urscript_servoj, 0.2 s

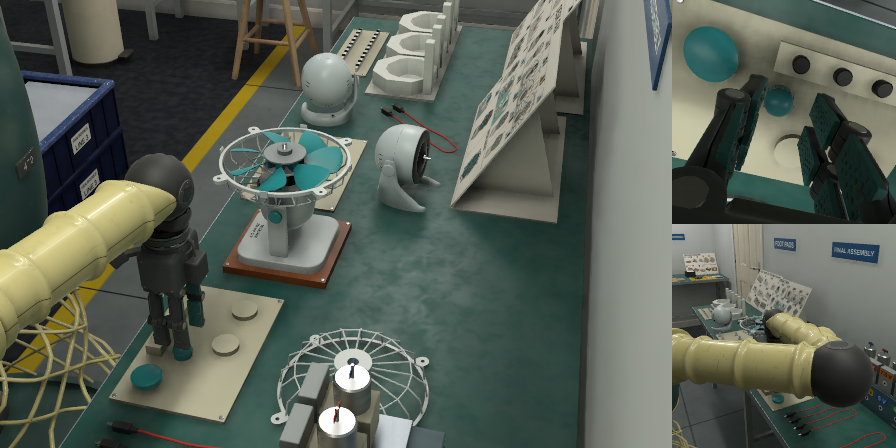R joints 103 60 75 138 91 83 -97, 501 -203 54, 0 0 -100, 12 99 0, 38. Torso joints 531. Base. Camera 858 -1042 844, -13 81 -57, 99 15 -1
servoj([1.7902, 1.0535, 1.3076, 2.4006, 1.5937, 1.4464, -1.6862])
rq_move(168)
set_torso([0.531])
set_base([0.000, 0.000, 0.0000])

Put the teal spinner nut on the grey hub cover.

servoj([1.7876, 1.0540, 1.3048, 2.4004, 1.5888, 1.4439, -1.6860])
set_base([0.000, 0.000, 0.0001])
